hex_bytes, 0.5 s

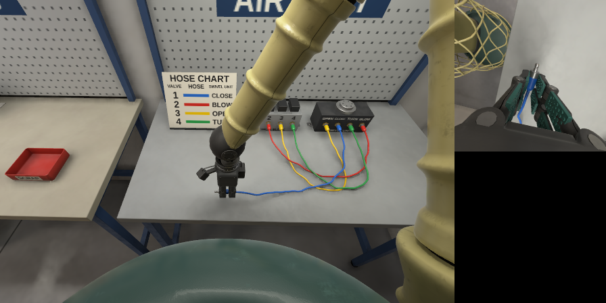R 0 599 331, 0 100 0, -1 0 100, 15. Base. Camera 1523, 0 77 64, 100 0 0

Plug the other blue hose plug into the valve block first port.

679A2A78E7F9800C7AEFE800800800
